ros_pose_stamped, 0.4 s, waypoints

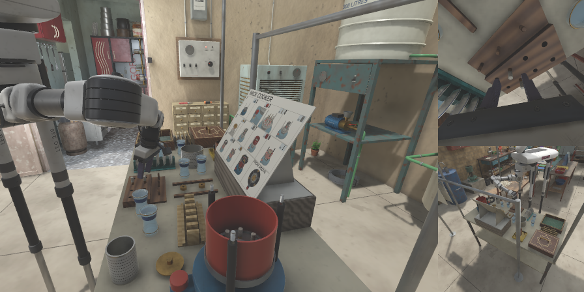R 414 258 72, -26 -1 -97, 3 -100 0, 44. Base. Camera 885 -407 471, -24 91 -35, 97 26 2
pose: {position: {x: 0.4144, y: 0.2580, z: 0.0721}, orientation: {x: 0.991, y: 0.015, z: -0.132, w: 0.001}}
gripper: {position: 0.0444}
base: {forward: 0.0000, left: 0.0000, turn_left: 0.000}

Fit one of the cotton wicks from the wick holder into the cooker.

pose: {position: {x: 0.4129, y: 0.2580, z: 0.0539}, orientation: {x: 0.991, y: 0.015, z: -0.131, w: 0.002}}
gripper: {position: 0.0230}
base: {forward: 0.0000, left: 0.0001, turn_left: 0.000}
